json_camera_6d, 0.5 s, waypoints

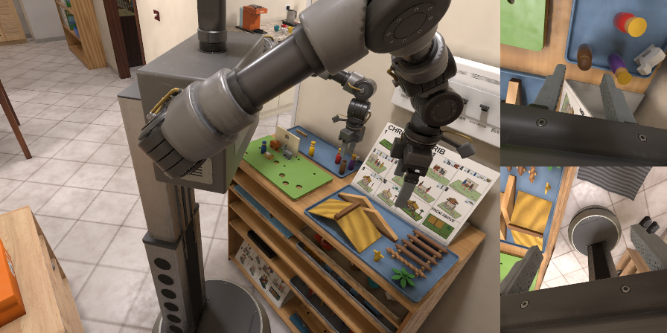R 346 45 723, -4 80 60, -34 55 -76, 110. L 419 -61 1357, -4 80 60, 80 -33 51, 44. Base. Camera 862, 4 -80 -59
{"right": {"position": [0.346, 0.045, 0.723], "rotation": [0.939, 0.233, -0.253, -0.342, 0.549, -0.763], "gripper": 0.110}, "left": {"position": [0.419, -0.061, 1.357], "rotation": [-0.605, -0.496, 0.623, 0.795, -0.332, 0.507], "gripper": 0.044}, "base": [0.000, 0.000, 0.000]}

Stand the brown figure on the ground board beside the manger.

{"right": {"position": [0.346, 0.044, 0.724], "rotation": [0.939, 0.233, -0.253, -0.342, 0.549, -0.763], "gripper": 0.110}, "left": {"position": [0.417, 0.001, 1.402], "rotation": [-0.605, -0.492, 0.627, 0.796, -0.334, 0.506], "gripper": 0.044}, "base": [0.000, 0.000, 0.000]}
